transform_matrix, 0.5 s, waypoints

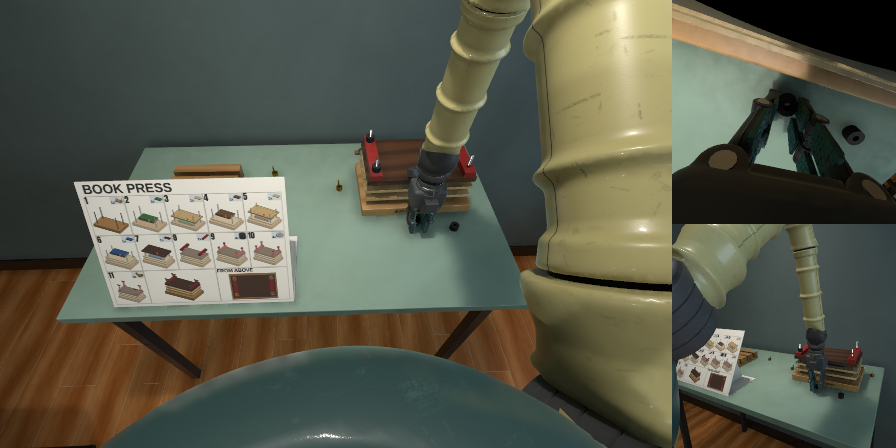R 606 -374 26, 0 0 -100, -19 -98 0, 23. Head -14 52. Camera 125 -20 722, 60 -15 -79, -25 -97 0
matrix: 0.982 -0.191 0.001 0.606 -0.191 -0.982 -0.002 -0.374 0.002 0.001 -1.000 0.026; gripper: 0.023
head: -0.251 0.902

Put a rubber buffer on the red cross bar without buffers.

matrix: 0.982 -0.191 0.003 0.621 -0.191 -0.982 -0.003 -0.389 0.003 0.002 -1.000 0.157; gripper: 0.000
